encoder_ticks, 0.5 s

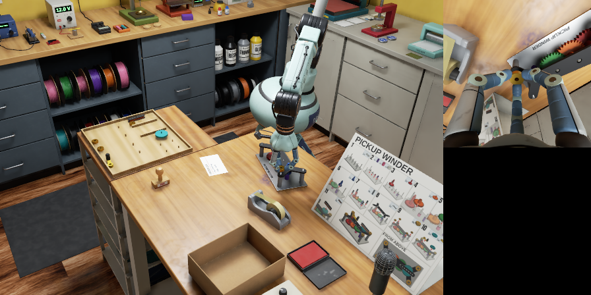R joints 78 48 70 11 61 -156, 114 -610 899, 0 1 -100, 29 96 1, 20, tips 0 -19 146, 15 9 146, -16 9 146. Torso joints 233. Base. Camera 527 -1807 1824, -40 73 -56, 88 48 1
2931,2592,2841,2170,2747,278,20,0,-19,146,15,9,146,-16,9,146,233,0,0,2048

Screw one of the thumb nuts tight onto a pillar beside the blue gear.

2930,2598,2836,2170,2746,278,5,0,-13,144,7,4,142,-7,4,141,233,0,0,2048
